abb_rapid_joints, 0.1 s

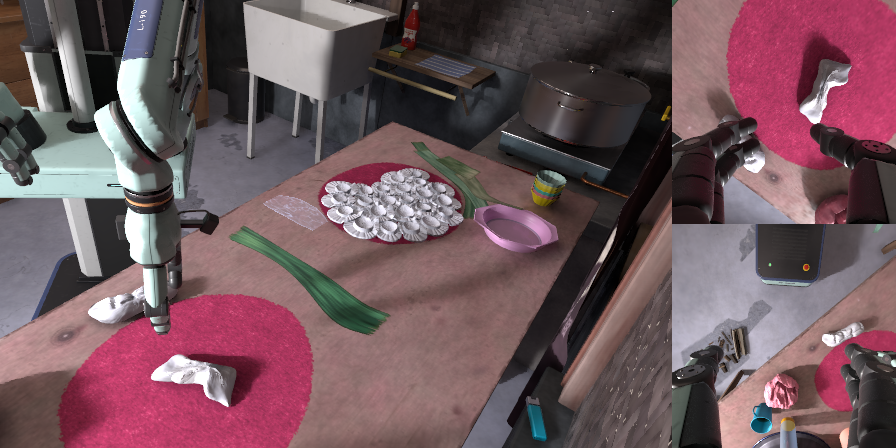R joints -25 29 12 87 -50 93 -75, 531 -9 1067, 0 0 -100, 0 100 0, 152, tips 0 -92 177, 15 90 178, -15 90 178. L joints -11 35 -14 89 -33 67 172, 633 266 902, 0 0 -100, 100 7 0, 67, tips 0 46 177, 15 -44 178, -15 -44 178. Torso joints 429. Camera 1201 385 1462, -79 18 -59, 15 98 11
T_ROB_R: MoveAbsJ [-25.3,29.1,11.5,86.9,-49.9,92.9,-74.6], vmax, fine, tool0;
T_ROB_R: g_MoveTo 152.3;
T_ROB_R: Set_thumb [0.0,-91.8,176.7];
T_ROB_R: Set_index [15.2,90.1,178.2];
T_ROB_R: Set_middle [-15.2,90.1,178.2];
T_ROB_L: MoveAbsJ [-10.8,34.7,-14.3,89.4,-32.6,67.1,172.2], vmax, fine, tool0;
T_ROB_L: g_MoveTo 67.4;
T_ROB_L: Set_thumb [0.0,45.9,176.9];
T_ROB_L: Set_index [15.2,-44.1,178.1];
T_ROB_L: Set_middle [-15.2,-44.0,178.1];
Set_torso [429.5];

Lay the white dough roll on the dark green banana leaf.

T_ROB_R: MoveAbsJ [-24.8,28.4,11.4,87.5,-49.9,92.7,-75.1], vmax, fine, tool0;
T_ROB_L: MoveAbsJ [-21.0,34.9,-27.2,93.0,-23.3,63.9,172.6], vmax, fine, tool0;
T_ROB_L: g_MoveTo 67.8;
T_ROB_L: Set_thumb [0.0,46.2,176.9];
T_ROB_L: Set_index [15.2,-43.8,178.1];
T_ROB_L: Set_middle [-15.2,-43.6,178.0];
